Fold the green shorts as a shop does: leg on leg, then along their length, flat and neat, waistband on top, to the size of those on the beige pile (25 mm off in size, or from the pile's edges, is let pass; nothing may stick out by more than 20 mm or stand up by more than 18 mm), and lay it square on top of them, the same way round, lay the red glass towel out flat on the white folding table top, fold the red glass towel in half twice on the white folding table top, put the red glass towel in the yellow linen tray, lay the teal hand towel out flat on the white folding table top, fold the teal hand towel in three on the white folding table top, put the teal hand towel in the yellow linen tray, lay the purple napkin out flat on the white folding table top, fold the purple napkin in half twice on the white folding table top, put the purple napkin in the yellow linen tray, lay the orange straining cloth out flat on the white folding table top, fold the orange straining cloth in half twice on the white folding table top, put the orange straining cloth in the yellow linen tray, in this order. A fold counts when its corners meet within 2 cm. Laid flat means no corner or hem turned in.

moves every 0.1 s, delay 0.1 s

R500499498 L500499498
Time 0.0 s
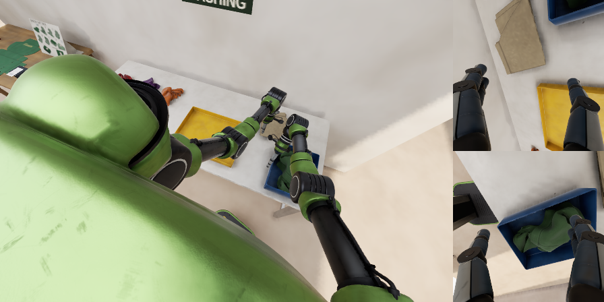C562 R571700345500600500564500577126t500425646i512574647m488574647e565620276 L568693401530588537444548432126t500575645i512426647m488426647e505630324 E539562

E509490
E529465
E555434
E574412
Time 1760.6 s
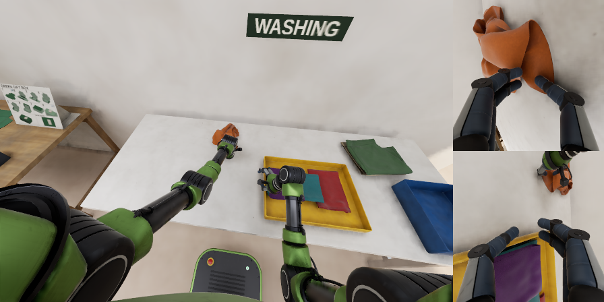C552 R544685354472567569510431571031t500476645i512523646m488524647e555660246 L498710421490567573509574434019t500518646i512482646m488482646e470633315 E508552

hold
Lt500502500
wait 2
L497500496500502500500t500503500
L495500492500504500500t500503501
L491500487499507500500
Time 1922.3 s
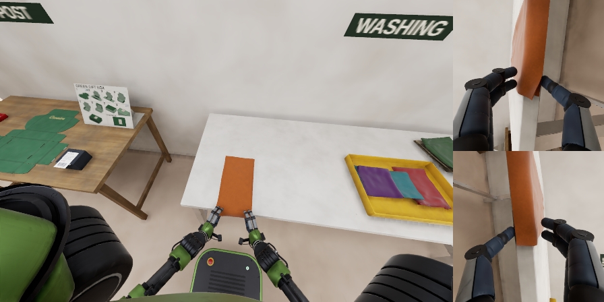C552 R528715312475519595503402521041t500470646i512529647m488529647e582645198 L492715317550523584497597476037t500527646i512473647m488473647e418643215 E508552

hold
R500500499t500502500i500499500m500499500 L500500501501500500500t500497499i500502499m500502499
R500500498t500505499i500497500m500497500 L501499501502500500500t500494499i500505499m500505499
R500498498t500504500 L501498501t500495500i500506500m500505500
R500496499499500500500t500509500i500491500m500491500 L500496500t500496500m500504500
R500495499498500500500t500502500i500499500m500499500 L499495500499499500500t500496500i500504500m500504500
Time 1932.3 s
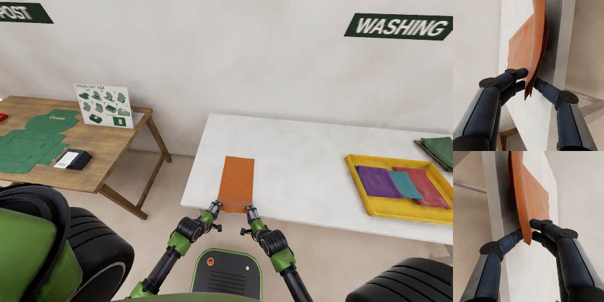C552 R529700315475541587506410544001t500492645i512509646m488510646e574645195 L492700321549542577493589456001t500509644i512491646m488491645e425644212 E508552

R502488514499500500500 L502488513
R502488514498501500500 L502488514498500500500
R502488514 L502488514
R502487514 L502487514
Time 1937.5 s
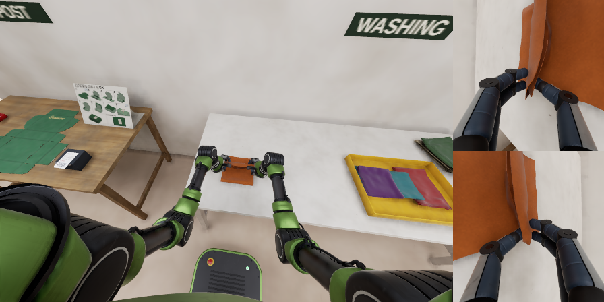C552 R540700382472568568510432572001t500491645i512509646m488510646e558651270 L503700387546568557489568428001t500509644i512491646m488491645e457651284 E508552

hold
R500500499
hold
hold
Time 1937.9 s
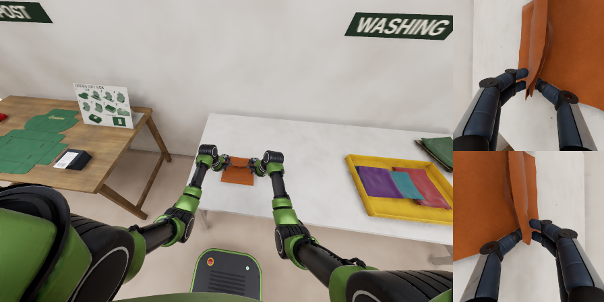C552 R540701383472569567510433574001t500491645i512509646m488510646e558650272 L503701388546569556489567427001t500509644i512491646m488491645e457650286 E508552

hold
hold
hold
R500499498
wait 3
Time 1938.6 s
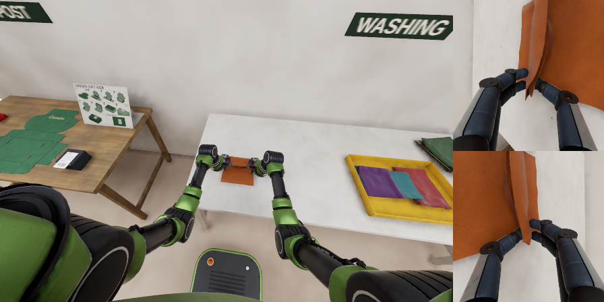C552 R540701383472569567510433574001t500491645i512509646m488510646e558650272 L503701388546569556489567427001t500509644i512491646m488491645e457650286 E508552

R500500500499500500500 L500500500499500500500
R500501502 L500501502498500501500
R501502505497500501500 L501502504496500501500
R501503506496500501500 L501503506495500501500
R501503507495500501500 L501504507495500501500
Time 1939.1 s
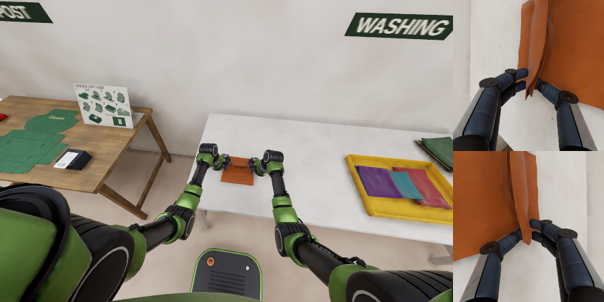C552 R540702384472570565511435575001t500491645i512509646m488510646e558650274 L503702389545571554489565425001t500509644i512491646m488491645e458650288 E508552

R501504506495500501500 L501504507495499501500
R502504506495500501500 L501504506495499501500
R502504506495500501500 L501504506495500500500
R502504507495500501500 L500504506495500500500
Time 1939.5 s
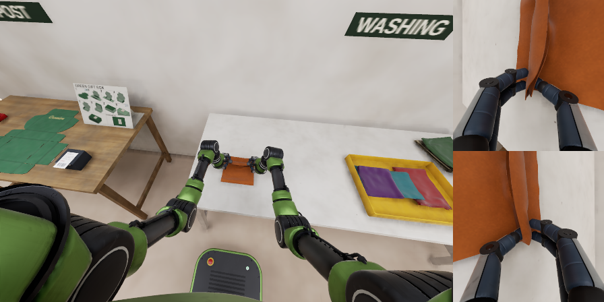C552 R540704386471574561512440579001t500491645i512509646m488510646e558647279 L504704392544574550489560421001t500509644i512491646m488491645e459647293 E508552

R501505507495500501500 L500504507495500501500
R501504506496500500500 L500503506496500501500
R501502504497500500500 L500502504497500501500
L500501501498500500500
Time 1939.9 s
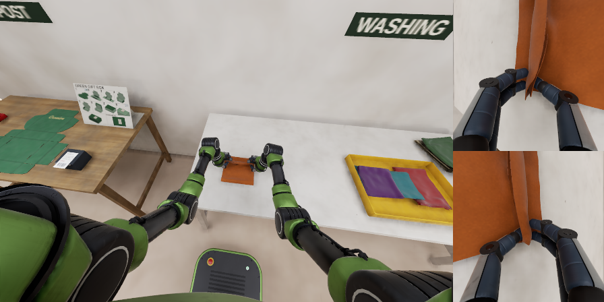C552 R541706389470577557512444582001t500492645i512509647m488510646e558644285 L504705394544577546488555418001t500509644i512491646m488491645e460644299 E508552

hold
L500499499
hold
hold
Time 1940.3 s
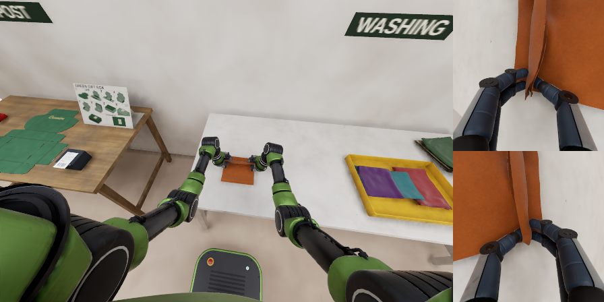C552 R541706389470577556512445583001t500492645i512509647m488510646e559643286 L504706395544578545488554417001t500509644i512491646m488491645e460643300 E508552

R500500499499500500500 L500499500499500500500
R500500500497500500500 L500499500498500501500
R500500501496500501500 L500499501496500501500
R500499501495500501500 L500499502495500501500
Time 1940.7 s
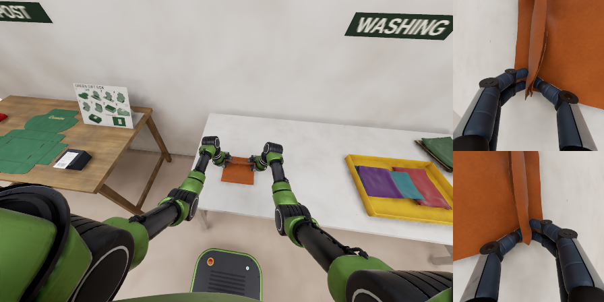C552 R541706389470578554512447584001t500492645i512509647m488510646e559642287 L504706395544579543488553416001t500509644i512491646m488491645e461642301 E508552

R500500501494500501500 L500500502494500501500
R500499502493500501500 L500500502494500501500
R500499502493500501500 L500500502494500501500
R500499501494500501500 L500499502494500501500
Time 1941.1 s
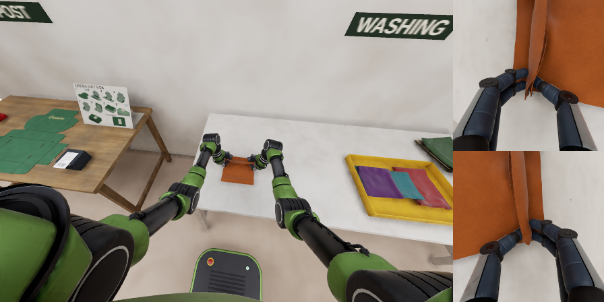C552 R541706390469582548513453587001t500492645i512509647m488510646e559639292 L504706396543582538487547412001t500509644i512491646m488491645e462639306 E508552

R500499501495499500500 L500499501495500500500
R500499500496499500500 L500499501496500500500
hold
hold
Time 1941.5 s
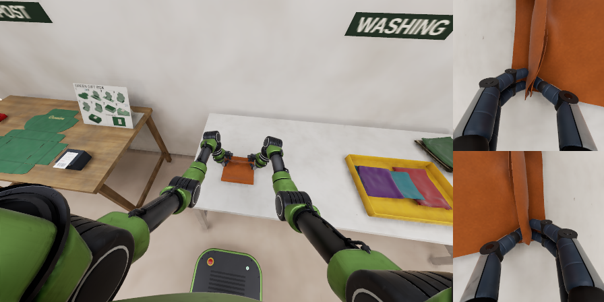C552 R541706391468584543512459590001t500492645i512509647m488510646e559635297 L504706396542585533487541410001t500509644i512491646m488491645e462636310 E508552

hold
hold
R501498502t500504498 L500497501t500498499i500502499m500502500
R501497505t500500499i500500499m500499499 L500496505t500502500i500498500m500499500
R502494510t500489500i500510500m500509500 L501494510t500513501i500488501m500488501
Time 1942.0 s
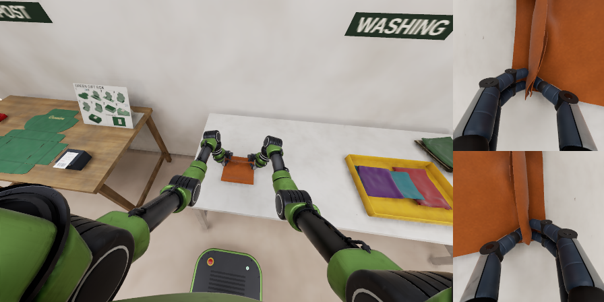C552 R541706391468585543512459590001t500491645i512509647m488510646e559634298 L504706397542585532487541410001t500509644i512491646m488491646e463635311 E508552

R502493513t500494500i500504500m500504500 L501492512t500507501i500494501m500494501
R502492512t500486501i500512501m500512501 L502492512t500513501i500487501m500487501
R501494509t500483500i500516500m500516500 L501494508t500516500i500484500m500483500
R501496505t500482500i500519500m500518500 L501496504t500517500i500483500m500483500
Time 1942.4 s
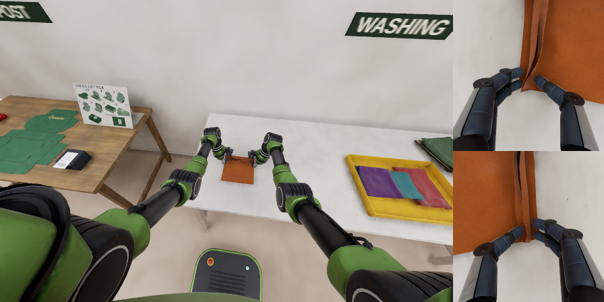C552 R540706393468585543513459590019t500481645i512517647m488517647e557632300 L503706399542585532486541410022t500520645i512481647m488481647e461633314 E508552

R500497501t500487500 L500497501
R500498499 Lm500494500
Rm500503500
hold
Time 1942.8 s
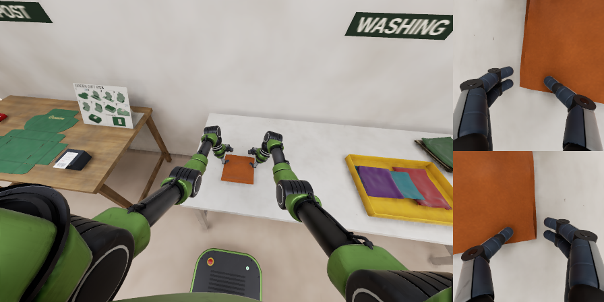C552 R540706394468585543513459590051t500465645i512534647m488533646e557630302 L503705400542585532486541410051t500535645i512467647m488467646e462631316 E508552

Li500499500
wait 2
R500496498 L500497498
R500493497501501500500t500501500i500499500m500499500 L499494497501500500500t500499500i500501500m500501500
R501489496502501500500 L498489496502500500500t500497500i500502500m500502500
R501485495504501500500t500502500i500498500 L497484495503500500500t500499500i500501500m500501500
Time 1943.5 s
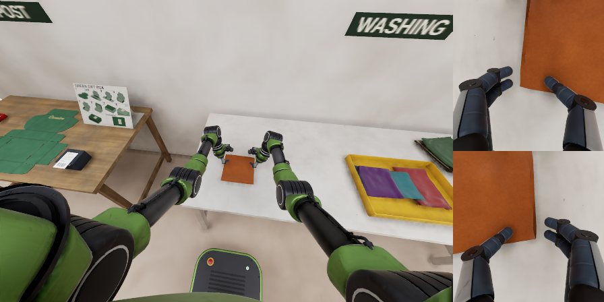C552 R540705394468584543513459590051t500465645i512534647m488533646e557631301 L503705400542585532486541410051t500535645i512466647m488467646e462631315 E508552

R501482495505500499500t500503500i500498500m500498500 L497482495505501500500t500497500i500502500m500502500
R500482493505500498500t500501500i500499500m500499500 L498482494506502500500t500499500
R499484493505499497500t500503500i500498500m500498500 L499485494506506501500t500497500i500502500m500502500
R498487492504499495500t500501500i500499500m500499500 L499487495506509502500t500499500i500501500m500501500
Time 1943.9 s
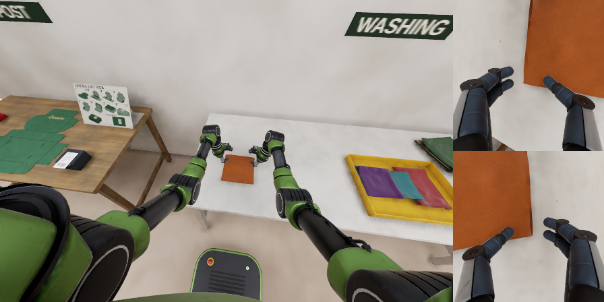C552 R541699393470583548513454588048t500467646i512532647m488532647e557636295 L502699399543583536486546412047t500532645i512468647m488468646e460636310 E508552

R498490492504499494500t500503500i500498500m500498500 L499490495506512503500t500497500i500502500m500502500
R498491492504499494500t500501500i500499500m500499500 L500491495507513503500t500499500i500501500m500501500
R498492491504499494500t500502500i500498500m500499500 L500492495507514503500t500498500i500502500m500502500
R498492490503499494500t500506498i500495499m500495499 L500492495507514503500i500501500m500501500
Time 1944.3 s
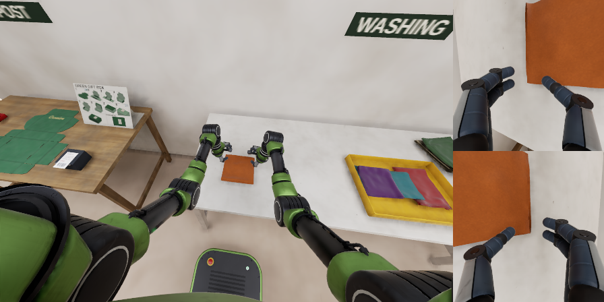C552 R542694393474582551509449586044t500469646i512531647m488530647e558639292 L503694399545581537474551418043t500530645i512469647m488470646e462637308 E508552

R497492489503499493500t500502500i500496500m500496500 L500492495506514503500t500498500i500502500m500502500
R497493489503498493500t500504499i500497499 L500493495506514504500t500499500i500501500m500501500
R497493489504498493500t500499501i500500501m500500501 L501494496506514504500t500498500i500502500m500501500
R497494489504499494500t500502500i500498500m500499500 L501494496507513504500t500494499i500505499m500504499
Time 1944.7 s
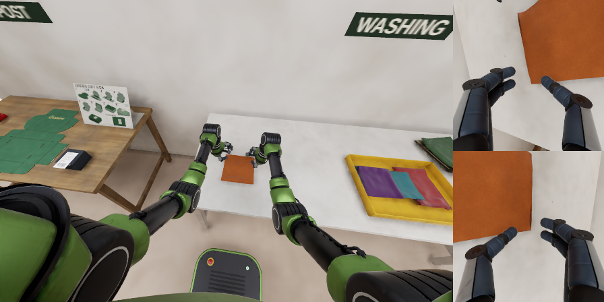C552 R541691390480582554503445584037t500473645i512527646m488527646e556642288 L504691398548580535459556428041t500529645i512471647m488471646e462638307 E508552

R496495489504499494500t500499500i500500501 L502495496507513503500t500497500i500505500m500504500
R496495489503499494500t500501500i500498500m500498500 L502495496507513503500t500497499i500503499
R496496488503499494500t500505499i500496499m500495499 L502496497507514503500t500500501i500500501m500500501
R496496488503499493500t500504501i500495500m500496500 L502496497507514504500t500499500i500501500m500501500
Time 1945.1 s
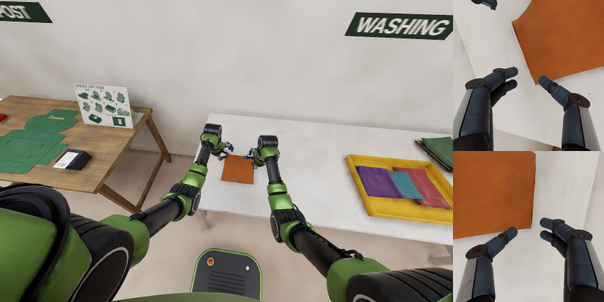C552 R540689386485581557497442581036t500473645i512527647m488526646e554645283 L504689397550579534446560441033t500525645i512475646m488475646e463640305 E508552

R496497488504499493500t500502500i500497500m500498500 L502497497506514504500t500496499i500503499m500503499
R496497488504499494500t500499501i500500501 L502498497506513503500t500497500i500504500m500505500
R494499488503502496500t500501500i500499500m500499500 L503499499505514501500t500497500i500502500m500502500
R493500488503506498500t500506499i500496499m500496499 L504500499504514499500t500501501i500499501m500500501
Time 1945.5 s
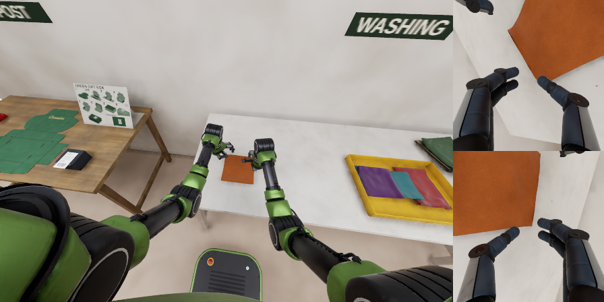C552 R539689382490579560492439579030t500476645i512523647m488523646e553648277 L505689396553579531434561456028t500522645i512477646m488477646e463641303 E508552

R491501488503510499500t500503500i500496500m500497500 L506500500502515498500t500500501i500501500m500501500
R489502488503512499500t500503499i500496499 L507501499502515498500t500496499i500504499m500504499
R488502488503512500500t500499501i500500501m500501501 L508501499501515497500t500497500i500504500m500504500
R487502487503512500500t500501500i500499500m500499500 L509502499501515497500t500496499i500503500m500503500
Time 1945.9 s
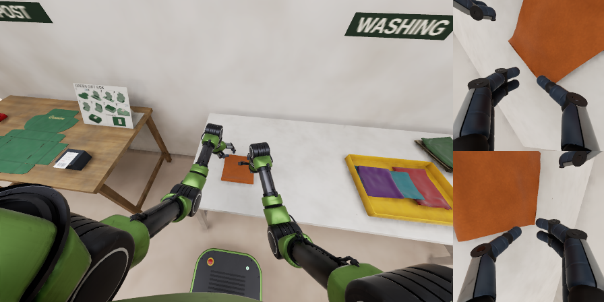C552 R536689379498577564498436577023t500480645i512520646m488520646e551650273 L507689396559577524429563470026t500522645i512478646m488478646e463640305 E508552

R488502488503510500500t500505499i500497499m500497499 L509501499501513497500t500501501i500499501m500500501
R489502490503509500500t500501500i500499500m500499500 L508501499501511498500t500498500i500501500m500501500
R493501494t500504499i500496499m500496499 L505501499501507499500t500500501
Rt500499501i500501501m500501501
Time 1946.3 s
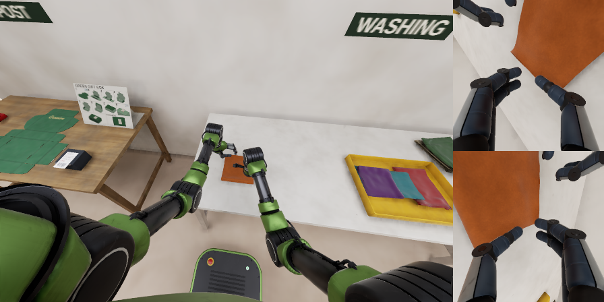C552 R532690375507575566508434574019t500483645i512518646m488519646e550651268 L511690396565575514427566483022t500519645i512480647m488481647e464638307 E508552

Rt500499501i500500501m500499501 Lt500501500
Rt500498501m500500501
hold
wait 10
R500502498 L501502499
